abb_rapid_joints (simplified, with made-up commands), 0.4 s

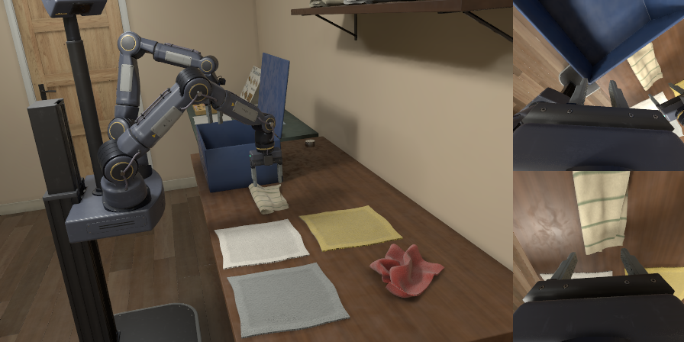R joints -13 54 0 76 -23 57 -64, 560 -94 112, 0 1 -100, 100 0 0, 83. L joints -28 14 -16 99 -17 72 65, 420 185 300, 0 0 -100, 73 -68 0, 40. Torso joints 546. Base. Camera 247 -1635 711, 17 93 -33, 98 -20 -8
T_ROB_R: MoveAbsJ [-12.9,53.6,-0.3,76.4,-22.7,56.7,-63.7], v10, fine, tool0;
T_ROB_R: g_MoveTo 82.6;
T_ROB_L: MoveAbsJ [-27.7,14.2,-15.6,98.9,-16.6,72.1,65.1], v10, fine, tool0;
T_ROB_L: g_MoveTo 39.7;
Set_torso [546.0];
Set_base [0.0,0.0,0.0];

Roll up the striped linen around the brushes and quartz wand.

T_ROB_R: MoveAbsJ [-13.1,53.1,-0.4,77.0,-22.7,56.7,-63.6], v10, fine, tool0;
T_ROB_R: g_MoveTo 86.6;
T_ROB_L: MoveAbsJ [-27.3,13.1,-15.6,99.5,-16.9,72.5,63.2], v20, fine, tool0;
